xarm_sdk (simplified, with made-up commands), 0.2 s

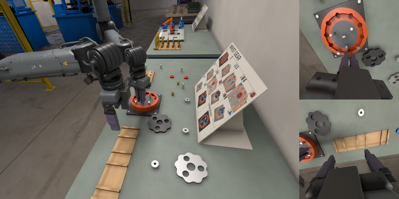R 270 -255 157, 0 0 -100, 0 -100 0, 94. L 290 -55 83, 0 0 -100, 90 -43 0, 11. Base. Camera 465 -614 506, -19 78 -59, 98 18 -7
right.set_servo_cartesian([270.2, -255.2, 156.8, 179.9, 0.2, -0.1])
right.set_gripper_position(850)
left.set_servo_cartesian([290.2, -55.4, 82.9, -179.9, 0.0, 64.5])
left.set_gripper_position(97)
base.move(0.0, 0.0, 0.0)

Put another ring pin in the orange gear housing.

left.set_servo_cartesian([289.3, -53.7, 75.9, -179.9, 0.0, 64.0])
left.set_gripper_position(0)
